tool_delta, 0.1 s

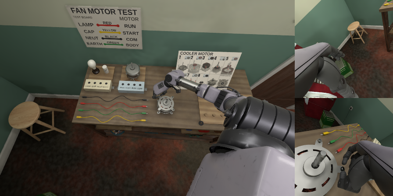R 82 878 423, 1 100 1, -96 1 -28, 7, tips 15 30 108, 22 62 110, 5 44 74, -11 40 66, -27 38 59. L -314 756 -351, 0 100 0, 91 0 -42, 96, tips 15 12 123, 26 -105 124, 5 -106 125, -16 -106 122, -40 -102 103. Base. Head -57 65. Camera 953, 0 91 42, 100 0 0

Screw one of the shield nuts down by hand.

R501502499499501440501t500500500i500500500m500500499r500500500l500500499 L500500500t500500500i500500500m500500500 B500500500
